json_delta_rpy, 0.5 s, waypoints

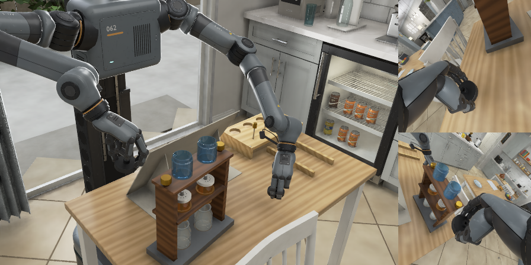R 523 -273 362, 1 0 -100, 81 59 1, 42, tips 16 16 124, 26 72 125, 6 76 125, -14 43 56. L 634 240 73, 0 0 -100, -60 80 0, 52, tips 17 -11 124, 27 -79 125, 6 -79 124, -13 -42 57. Base. Camera 1259 -703 937, -64 58 -51, 66 75 3

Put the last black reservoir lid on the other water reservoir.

{"right": {"position": {"x": 29.0, "y": 79.5, "z": 21.3}, "rotation": {"roll": -0.2, "pitch": 0.4, "yaw": 35.1}, "grip": 0.29, "thumb": {"thumb_x": 0.9, "thumb_y": 15.5, "thumb_z": -2.6}, "index": {"index_x": 1.0, "index_y": -5.0, "index_z": -1.0}, "middle": {"middle_x": -1.0, "middle_y": -12.2, "middle_z": -3.6}, "ring": {"ring_x": 0.2, "ring_y": -0.4, "ring_z": 0.4}}, "left": {"position": {"x": -31.0, "y": -50.5, "z": 189.3}, "rotation": {"roll": -0.1, "pitch": 0.2, "yaw": 3.7}, "grip": 0.39, "thumb": {"thumb_x": 1.0, "thumb_y": -15.6, "thumb_z": -1.7}, "index": {"index_x": -0.9, "index_y": 8.3, "index_z": -0.9}, "middle": {"middle_x": 0.0, "middle_y": 9.3, "middle_z": -1.8}, "ring": {"ring_x": 0.2, "ring_y": 0.6, "ring_z": 0.4}}, "base": {"forward": 0.0, "left": 0.1, "turn_left": 0.0}}
